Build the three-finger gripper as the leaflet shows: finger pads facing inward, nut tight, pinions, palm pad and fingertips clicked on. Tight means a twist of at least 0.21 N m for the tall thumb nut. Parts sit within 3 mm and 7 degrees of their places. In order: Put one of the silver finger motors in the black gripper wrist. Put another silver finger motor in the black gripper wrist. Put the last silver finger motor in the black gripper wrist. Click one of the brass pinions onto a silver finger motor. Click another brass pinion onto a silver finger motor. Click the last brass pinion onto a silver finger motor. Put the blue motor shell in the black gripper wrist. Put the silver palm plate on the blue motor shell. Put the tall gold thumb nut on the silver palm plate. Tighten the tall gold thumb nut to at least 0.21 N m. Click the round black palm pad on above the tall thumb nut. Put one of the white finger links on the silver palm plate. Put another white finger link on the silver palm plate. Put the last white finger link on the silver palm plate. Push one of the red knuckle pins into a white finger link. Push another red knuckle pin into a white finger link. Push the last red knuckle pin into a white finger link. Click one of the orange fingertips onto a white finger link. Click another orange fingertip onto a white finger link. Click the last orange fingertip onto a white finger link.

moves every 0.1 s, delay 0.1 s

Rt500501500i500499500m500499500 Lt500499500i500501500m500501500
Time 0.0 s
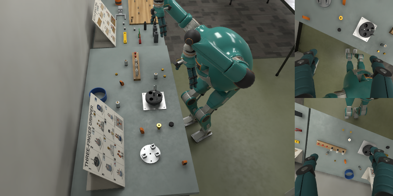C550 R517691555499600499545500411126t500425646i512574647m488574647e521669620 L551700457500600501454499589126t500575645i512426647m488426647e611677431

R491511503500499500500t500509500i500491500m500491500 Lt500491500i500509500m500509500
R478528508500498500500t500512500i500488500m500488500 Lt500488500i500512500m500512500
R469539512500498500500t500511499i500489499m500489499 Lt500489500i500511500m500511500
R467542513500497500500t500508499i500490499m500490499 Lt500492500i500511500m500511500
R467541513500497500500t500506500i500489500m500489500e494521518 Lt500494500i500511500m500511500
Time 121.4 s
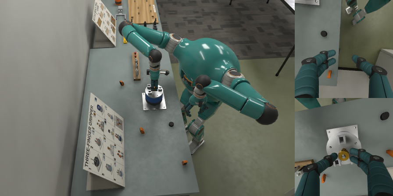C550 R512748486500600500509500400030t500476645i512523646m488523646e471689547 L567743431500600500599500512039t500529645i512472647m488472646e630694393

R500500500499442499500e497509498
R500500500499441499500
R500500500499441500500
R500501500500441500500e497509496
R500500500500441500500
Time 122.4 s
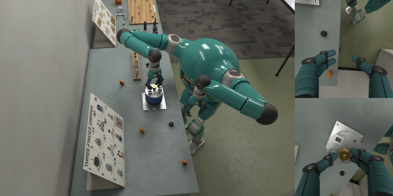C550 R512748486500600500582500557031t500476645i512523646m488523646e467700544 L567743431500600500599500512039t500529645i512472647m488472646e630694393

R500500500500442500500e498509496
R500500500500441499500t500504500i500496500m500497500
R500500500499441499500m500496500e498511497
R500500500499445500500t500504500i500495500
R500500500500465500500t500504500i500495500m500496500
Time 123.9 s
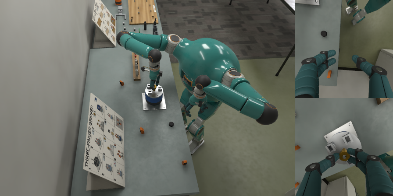C550 R512748486500600500544500590018t500481645i512516646m488517646e466703543 L567743431500600500599500512039t500529645i512472647m488472646e630694393

R501500500501559501500t500520492i500486495
R501500500500559501500t500519492
R501500500500559500500e503490504
R501500499500559500500
R501500499501558500500e504488502
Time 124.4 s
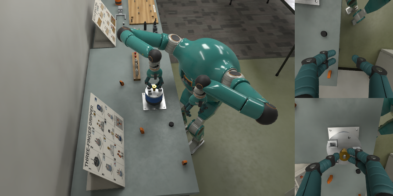C550 R512748486500600500600500500018t500481645i512516646m488517646e468697545 L567743431500600500599500512039t500529645i512472647m488472646e630694393

R500500499501558500500
R500500499500558501500
R500500499500559501500e504489503
R500500498500559501500
R500500498501559501500
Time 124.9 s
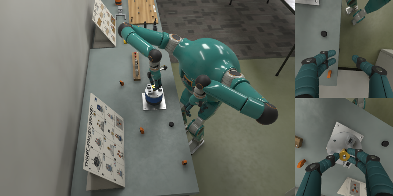C550 R512748486500600500545500411018t500481645i512516646m488517646e469691547 L567743431500600500599500512039t500529645i512472647m488472646e630694393

R499500498500558500500e505490502
R499500499500559501500t500518493i500488495m500488496
R499500499500559501500
R499501499501559501500e504490502
R498501499501559500500
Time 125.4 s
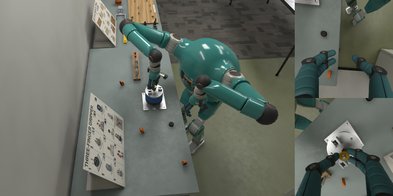C550 R512748486500600500451500413018t500481645i512515646m488517646e472686548 L567743431500600500599500512039t500529645i512472647m488472646e630694393

R498500499500558501500
R498500500500559501500e505490503
R499501500501559501500t500514495i500492497m500491497
R499501500501559501500t500505498i500497499m500497499e506488502
R499500500500555501500t500499500i500501500m500501500
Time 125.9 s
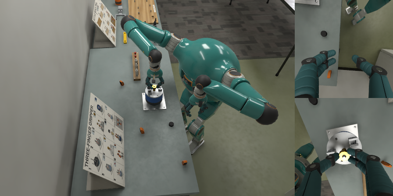C550 R512749486500600500400500505018t500481645i512515646m488517646e474681549 L567743431500600500599500512039t500529645i512472647m488472646e630694393

R499500500500534501500t500498500i500502500m500502500
R499500500500508500500t500497500i500503500m500503500
R499500500500478500500t500497500i500504500m500504500
R500500500500454499500m500503500e496507499
R500500500500443499500i500504500
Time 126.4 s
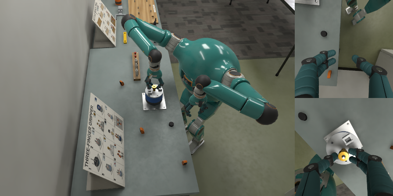C550 R512748486500600500409500542026t500477646i512519646m488520646e475679549 L567743431500600500599500512039t500529645i512472647m488472646e630694393

R500500500499441499500m500501500
R500500500499441499500m500501501e495509499
R500500500499441500500i500502501
R500499500499441500500
R500500500500441500500m500501500e496509497
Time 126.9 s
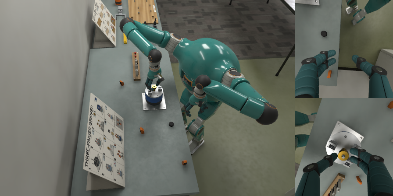C550 R512748486500600500428500430030t500475646i512523647m488523647e473684549 L567743431500600500599500512039t500529645i512472647m488472646e630694393

R500500500500442499500
R501500500500442499500
R500500500500441499500e496509497
R500500500499441500500
R500500500499442500500
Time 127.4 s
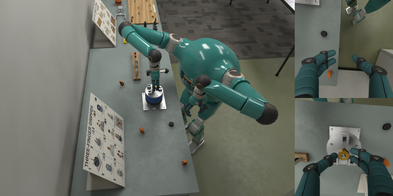C550 R512748486500600500530500405031t500475646i512524647m488524647e470690547 L567743431500600500599500512039t500529645i512472647m488472646e630694393

R500501500500441500500e497510496
R500500500500441499500
R500500500500442499500e497508498
R500500500499442499500
R500500500499441500500
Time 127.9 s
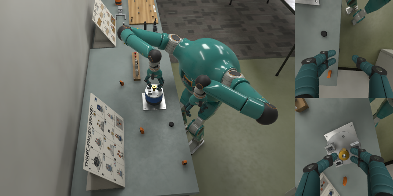C550 R512748486500600500599500483031t500475646i512524647m488524647e468695546 L567743431500600500599500512039t500529645i512472647m488472646e630694393

R500500500499441500500e498511495
R500500500500442500500
R500500500500442500500e498507497
R500500500500441499500
R500500500499441499500
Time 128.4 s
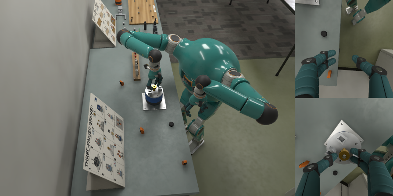C550 R512748486500600500568500573031t500475646i512524647m488524647e467701544 L567743431500600500599500512039t500529645i512472647m488472646e630694393

R500501500499442499500t500505500i500495500m500495500e499511495
R500501500499442500500i500494500
R500501500499446500500t500506500i500494500m500495500
R500501500500466500500t500501500i500494500m500495500e500504497
R500500500500487500500t500505498i500497499m500497499
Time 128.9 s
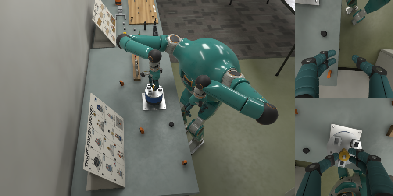C550 R512749486500600500461500592022t500479646i512518647m488519647e466707542 L567743431500600500599500512039t500529645i512472647m488472646e630694393

Rt500513495i500492497m500492497
Rt500515494i500491496m500491496
R500500500500505500500t500513495i500492497
R500500501501525500500t500513495m500491497
R500499501501547500500t500513495i500492497m500490497
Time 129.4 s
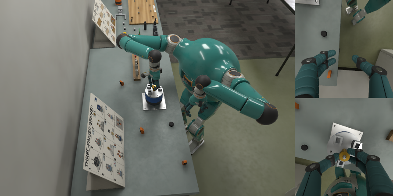C550 R512749486500600500459500591019t500481645i512516646m488518646e466707542 L567743431500600500599500512039t500529645i512472647m488472646e630694393

R501499501501557501500t500515495i500491497m500489497
R501500500500558501500t500517494i500490496m500487496e502487505
R501500500500559500500t500518493i500488496m500486495
R501499500501559500500
R501499500501559500500e503488503
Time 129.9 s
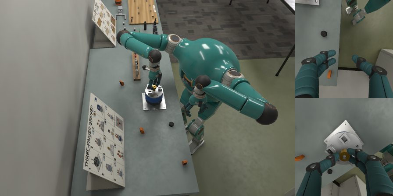C550 R511749486500600500563500577018t500482645i512515646m488518646e466702544 L567743431500600500599500512039t500529645i512472647m488472646e630694393

R501500500500558501500t500516493i500489496m500487495
R501500499500559501500t500516494
R501500499500559500500t500515494i500490496e503489504
R501500499500559500500m500488496
R501500498500559500500
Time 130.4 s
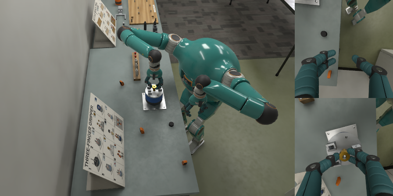C550 R512749486500600500598500479018t500481645i512515646m488518646e468696546 L567743431500600500599500512039t500529645i512472647m488472646e630694393

R500500498501559500500e504489502
R500500498501558501500
R500499498500559501500
R499500498500559501500
R499500498500560501500e504489503
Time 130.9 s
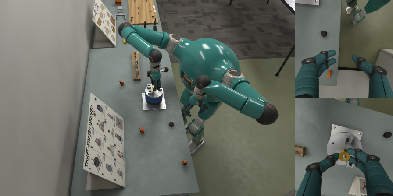C550 R512749486500600500525500403018t500481645i512515646m488518646e470691547 L567743431500600500599500512039t500529645i512472647m488472646e630694393

R499500498500559501500
R498500499500558501500
R498500499500558501500e505489503
R498500499500559501500
R498500500500559500500
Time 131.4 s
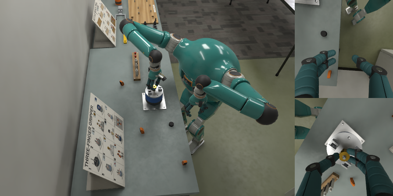C550 R512749486500600500425500434018t500481645i512515646m488517646e472686548 L567743431500600500599500512039t500529645i512472647m488472646e630694393

R498500500500559500500e506489503
R498500500501559501500t500512496i500493498m500491497
R498500501501559501500t500504499i500498499m500497499
R498500501501555501500t500499500i500501500m500501500
R499499501500534500500t500498500i500502500m500502500
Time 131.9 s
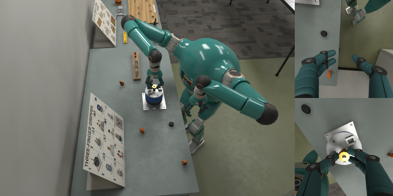C550 R512749485500600500404500527019t500480646i512515646m488518646e475680549 L567743431500600500599500512039t500529645i512472647m488472646e630694393

R500498501500509500500t500498499i500504500m500504500
R500498500500478500500t500497499i500504500m500505500e500500500
R500499499500453500500m500503500
R500500500500443500500t500498500i500502500
R500501500499442499500t500499500i500503500m500501500e494510499
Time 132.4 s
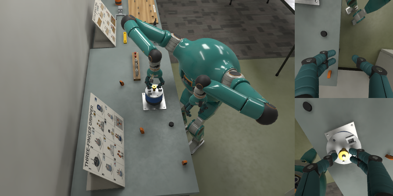C550 R512748486500600500401500512029t500476645i512520646m488523646e475680549 L567743431500600500599500512039t500529645i512472647m488472646e630694393

R500500500499441499500i500503500
R500500500500441499500
R500501500500442500500e496509497
R500500499499442499500
R500499500499441499500
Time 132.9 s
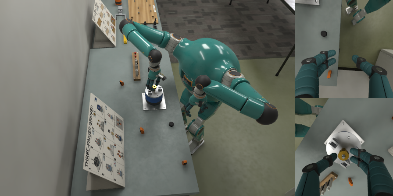C550 R512749486500600500445500417031t500475645i512523646m488523646e472686548 L567743431500600500599500512039t500529645i512472647m488472646e630694393

R500500500500441499500e496509498
R500501500500441500500
R500500500499441500500
R500500500499442499500e497508498
R500500500500441499500
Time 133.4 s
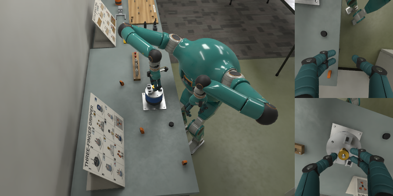C550 R512748486500600500550500413031t500475645i512523646m488523646e469692547 L567743431500600500599500512039t500529645i512472647m488472646e630694393

R500500500500441500500
R500501500500442500500e497509497
R500500500499442499500
R500499500499442499500
R500500500499442500500e498509496
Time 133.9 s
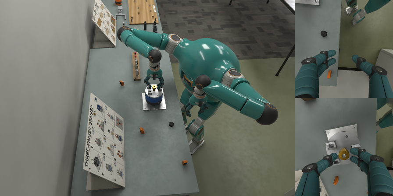C550 R512748486501600500600499505031t500475645i512523646m488523646e468697545 L567743431500600500599500512039t500529645i512472647m488472646e630694393

R500501500499441500500
R500500500500441500500e498508496
R500500500500441500500
R500500500499441499500
R500501500499441499500t500503500i500496500m500496500e499510496
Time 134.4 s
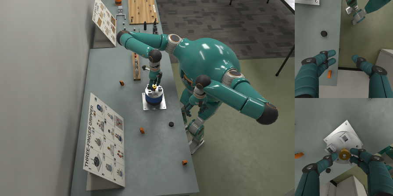C550 R512748486500600500540500592031t500475645i512523646m488523646e466702543 L567743431500600500599500512039t500529645i512472647m488472646e630694393

R500501500500441500500t500504500m500495500
R500501500500446500500t500504500i500496500
R500501500499466500500t500504500i500496500m500495500
R500501500t500504500i500496500m500495500
R500500500500498500500t500503499i500498499m500498499
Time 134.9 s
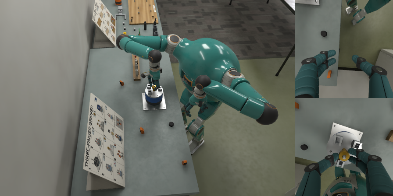C550 R512749486500600500457500590022t500479645i512518646m488518647e465708541 L567743431500600500599500512039t500529645i512472647m488472646e630694393

Rt500512495i500492497m500491496
Rt500520491i500486494m500485494
R500500500500505500500t500514494i500490496m500489496
R500500501500525500500t500515495i500490497m500488496e501494503
R500500501500546500500
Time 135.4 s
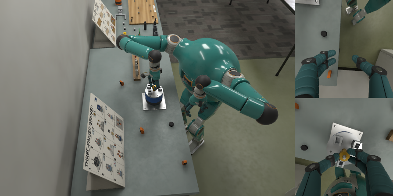C550 R512749486500600500459500591018t500481644i512516645m488517646e465708541 L567743431500600500599500512039t500529645i512472647m488472646e630694393

R500500500501557501500t500515494e502487504
R501500500501558500500t500516493m500487495
R501500500501558500500t500517493i500488496m500486495
R501500500501559500500t500519492i500486495m500484494e502489504
R501500500500559501500
